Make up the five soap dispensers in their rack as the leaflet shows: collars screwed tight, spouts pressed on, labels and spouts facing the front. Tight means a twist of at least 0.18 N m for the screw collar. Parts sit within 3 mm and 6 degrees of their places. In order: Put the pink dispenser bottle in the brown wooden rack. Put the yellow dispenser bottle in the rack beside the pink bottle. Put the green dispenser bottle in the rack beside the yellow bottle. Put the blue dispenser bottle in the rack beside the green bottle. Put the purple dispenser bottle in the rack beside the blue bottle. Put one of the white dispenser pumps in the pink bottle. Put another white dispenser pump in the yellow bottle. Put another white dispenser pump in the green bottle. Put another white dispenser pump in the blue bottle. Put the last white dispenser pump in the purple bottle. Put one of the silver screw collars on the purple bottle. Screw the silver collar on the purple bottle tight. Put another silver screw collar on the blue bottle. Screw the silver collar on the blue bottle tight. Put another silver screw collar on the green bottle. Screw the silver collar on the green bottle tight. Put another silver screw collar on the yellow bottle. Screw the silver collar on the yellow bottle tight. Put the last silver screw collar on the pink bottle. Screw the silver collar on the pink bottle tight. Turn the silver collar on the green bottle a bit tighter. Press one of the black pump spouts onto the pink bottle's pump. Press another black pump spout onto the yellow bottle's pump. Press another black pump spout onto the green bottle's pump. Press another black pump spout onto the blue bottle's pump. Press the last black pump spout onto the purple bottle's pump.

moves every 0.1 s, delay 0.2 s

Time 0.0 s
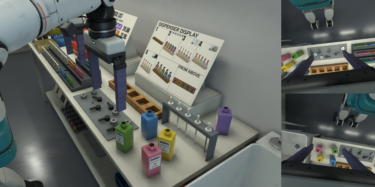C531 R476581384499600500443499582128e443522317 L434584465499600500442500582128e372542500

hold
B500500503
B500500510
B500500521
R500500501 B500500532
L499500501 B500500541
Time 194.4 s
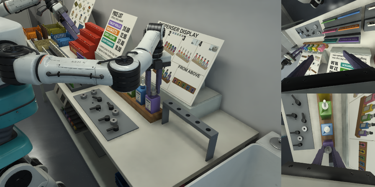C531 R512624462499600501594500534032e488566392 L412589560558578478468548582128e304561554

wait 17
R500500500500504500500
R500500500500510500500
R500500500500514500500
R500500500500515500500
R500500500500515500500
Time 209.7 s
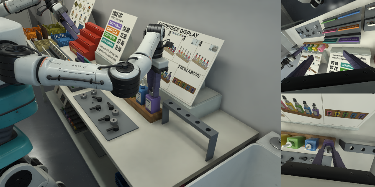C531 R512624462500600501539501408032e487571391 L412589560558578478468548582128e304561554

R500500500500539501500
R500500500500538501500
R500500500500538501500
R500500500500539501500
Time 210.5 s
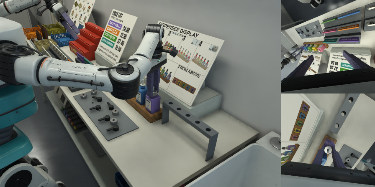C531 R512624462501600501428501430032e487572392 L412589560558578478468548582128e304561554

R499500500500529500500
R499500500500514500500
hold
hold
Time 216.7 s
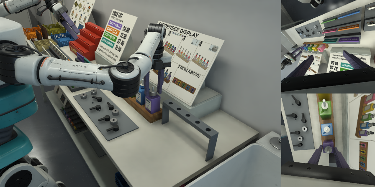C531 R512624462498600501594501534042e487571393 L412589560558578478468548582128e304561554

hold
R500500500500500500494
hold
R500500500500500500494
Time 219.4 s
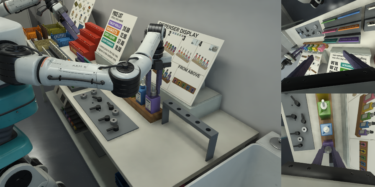C531 R512624462499600501597501523032e487572393 L412589560558578478468548582128e304561554

R500500500500539500500
R500500500500539500500
R500500500500539500500
R500500500500539500500
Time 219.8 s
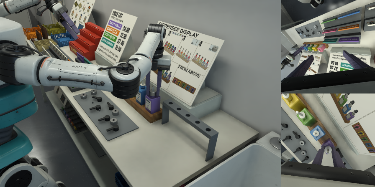C531 R512625462499600502591501458032e487572392 L412589560558578478468548582128e304561554

R500500500500538500500
R500500500500538500500
R500500500500539501500
R500500500500539501500
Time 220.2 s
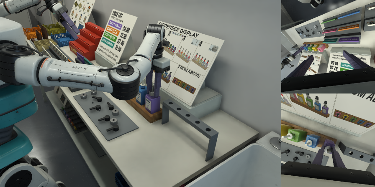C531 R512625462500600502558501419032e487573392 L412589560558578478468548582128e304561554

R500500500500539500500
R500500500500538500500
R500500500500538501500
R500500500500539501500
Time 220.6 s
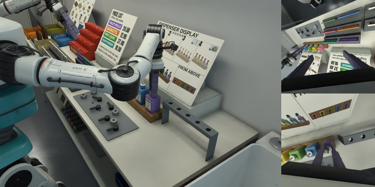C531 R512625462501600502502502400032e487574392 L412589560558578478468548582128e304561554

R500500500500539500500
R500500500500539500500
R500500500500539501500
R500500500500538501500
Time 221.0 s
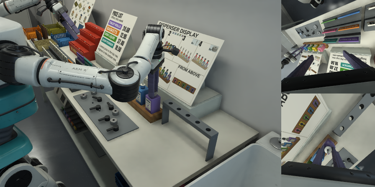C531 R512625462501600501445502416032e487575392 L412589560558578478468548582128e304561554

R500500500500538501500
R499500500500530500500
R499500500500514500500
R500500500
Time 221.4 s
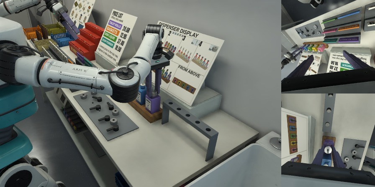C531 R512625463501600501409501460032e487575392 L412589560558578478468548582128e304561554

hold
hold
R500500500500500500517
hold
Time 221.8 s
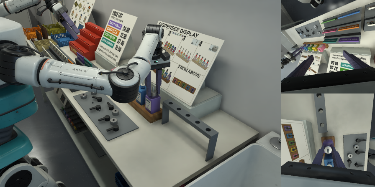C531 R512625463501600501406501466032e487575392 L412589560558578478468548582128e304561554

hold
hold
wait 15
R500500500500500501500
hold
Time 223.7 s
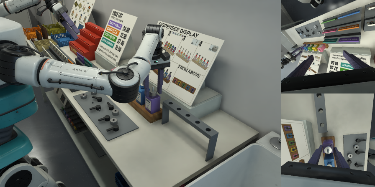C531 R512625463501600501406501466049e487575392 L412589560558578478468548582128e304561554

R499500500499500501500
hold
R500500500
hold
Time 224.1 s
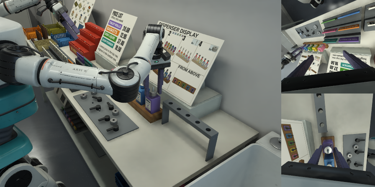C531 R511625463499600500406499466049e487576393 L412589560558578478468548582128e304561554

hold
R500500500500498500500
R500500500500487500500
R500500500500476500500
R500500499500471500500
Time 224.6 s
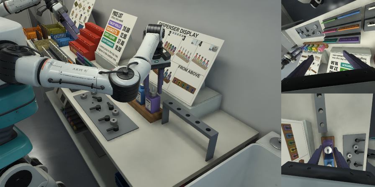C531 R512625463499600500407499462049e487575393 L412589560558578478468548582128e304561554

R500500499500470500500
R500500500500470500500
R500500501500470500500
R500500501501470500500
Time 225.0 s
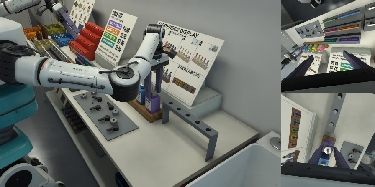C531 R511625462500600500433499426049e487575393 L412589560558578478468548582128e304561554

R500500500501470500500
R500500500500470499500
R500500500500470499500
R500500500500470500500
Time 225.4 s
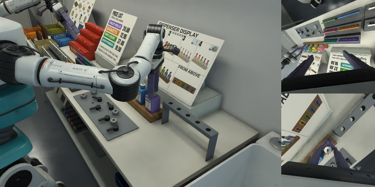C531 R511625462500600500473500404049e487575393 L412589560558578478468548582128e304561554

R500500500500470500500
R500500501500470500500
R500500501500471500500
R500500500500471500500
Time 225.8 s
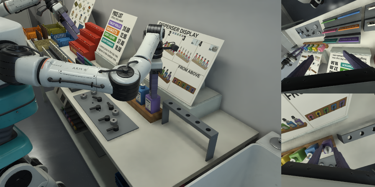C531 R512625462500600500520500402049e487574393 L412589560558578478468548582128e304561554

R500500500501470500500
R500500500501470500500
R500500500500470499500
R500500500500470499500
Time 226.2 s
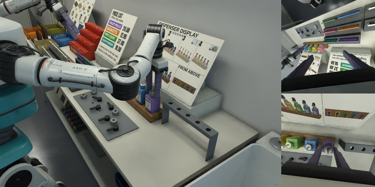C531 R512625462500600501561501421049e487574393 L412589560558578478468548582128e304561554

R500500499500470500500
R501500499500470500500
R501500500500470500500
R500500500500470500500
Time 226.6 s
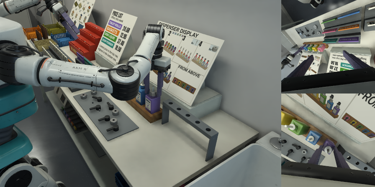C531 R512625462501600501590500457049e487573392 L412589560558578478468548582128e304561554

R500500500500470500500
R500500500500471500500
R500500501500471500500
R499500501500472500500
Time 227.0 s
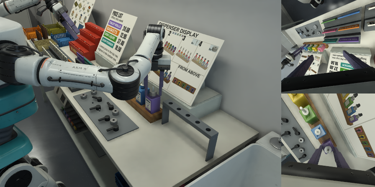C531 R512625462500600501600500502049e487573392 L412589560558578478468548582128e304561554

R499500500500483500500
hold
R500500500500499500500
hold
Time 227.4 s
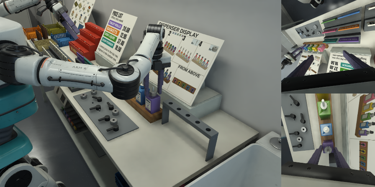C531 R512625462500600501594500534049e487573393 L412589560558578478468548582128e304561554

hold
hold
hold
R500500500500500500494
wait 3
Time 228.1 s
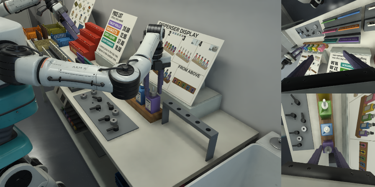C531 R512625462500600501594500534049e487573393 L412589560558578478468548582128e304561554

R500500499500500500494
hold
R500500500500500500494
hold
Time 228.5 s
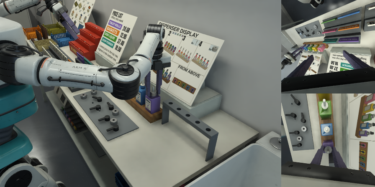C531 R512625462500600501594500534037e487573392 L412589560558578478468548582128e304561554

R500500500500500500494
hold
hold
hold
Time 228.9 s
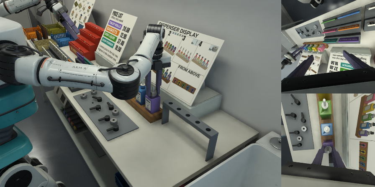C531 R512625462500600501594500534032e487573392 L412589560558578478468548582128e304561554

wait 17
R500500500500509500500
R500500500500525500500
R500500501500536500500
R500500501500539500500
R500500500500538500500
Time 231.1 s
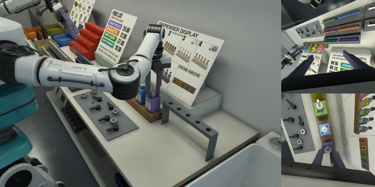C531 R512625462500600501600500502032e487573393 L412589560558578478468548582128e304561554

R500500500500538500500
R500500500500539500500
R500500500500539500500
R500500500500539500500
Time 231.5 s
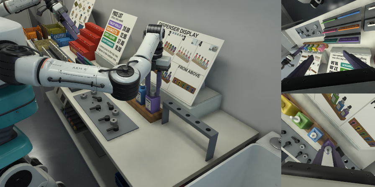C531 R512625462500600501588500452032e487574393 L412589560558578478468548582128e304561554

R500500500500538500500
R500500500500538500500
R500500500500539500500
R500500500500539501500
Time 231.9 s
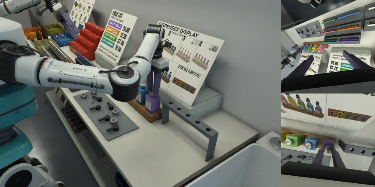C531 R512625462501600501546500411032e487575393 L412589560558578478468548582128e304561554

R500500500500539501500
R500500500499539500500
R500500500499538500500
R500500500500538501500
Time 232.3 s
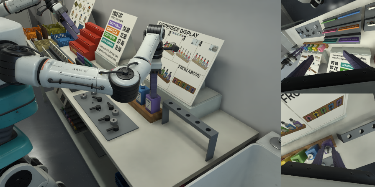C531 R511625462500600500480500402032e487576393 L412589560558578478468548582128e304561554

R500500500500539501500
R500500500500539500500
R500500500500539500500
R500500500500539501500
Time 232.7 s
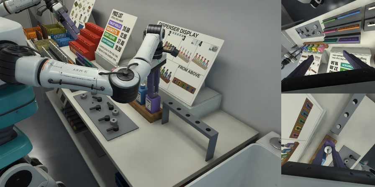C531 R512625462500600500434500425032e487577394 L412589560558578478468548582128e304561554

R500500500500529501500
R500500500500513500500
hold
hold
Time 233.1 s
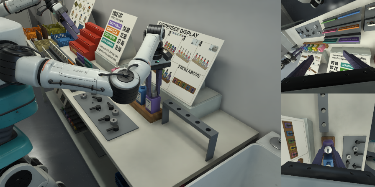C531 R512625463499600500406500465032e487577394 L412589560558578478468548582128e304561554

R500500500500500500517
hold
hold
hold
hold
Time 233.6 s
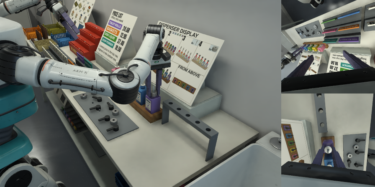C531 R512625463500600500406500466046e487577394 L412589560558578478468548582128e304561554

hold
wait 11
R500500500500493500500
R500500500500481500500
R500500500500473500500
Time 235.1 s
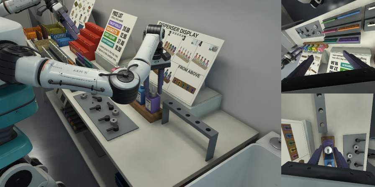C531 R512625463500600500408500462049e487577394 L412589560558578478468548582128e304561554

R500500500500470500500
R500500500500470500500
R500500500500470500500
R500500500500470499500
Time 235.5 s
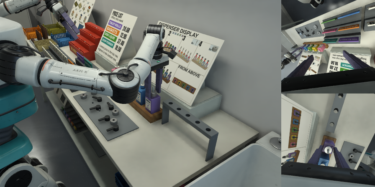C531 R512625462500600500433500426049e487577394 L412589560558578478468548582128e304561554

R500500500501470499500
R500500499500470500500
R500500499500470500500
R500500500500470500500
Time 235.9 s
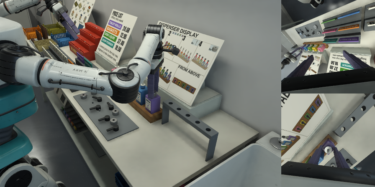C531 R512625462500600500479500402049e487576393 L412589560558578478468548582128e304561554

R500500500500470500500
R500500500500470500500
R500500500500471500500
R500500500500471500500
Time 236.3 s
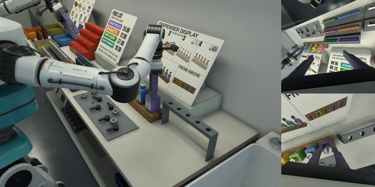C531 R512625462500600500526500403049e487576393 L412589560558578478468548582128e304561554

R500500500500470500500
R500500500501470500500
R500500500501470500500
R500500500500470499500
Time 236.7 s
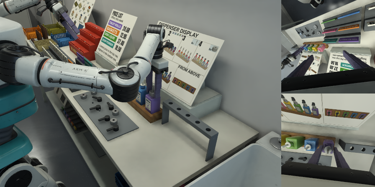C531 R512625462500600501562501421049e487575393 L412589560558578478468548582128e304561554

R500500501500470499500
R500500501500470500500
R499500500500470500500
R499500500500470500500
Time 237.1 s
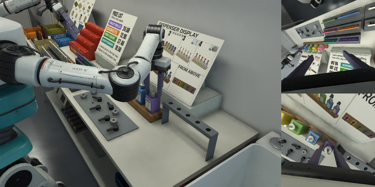C531 R512625462500600501593500463049e487575393 L412589560558578478468548582128e304561554

R500500500500471500500
R500500500500471500500
R500500500500470500500
R500500500500470500500
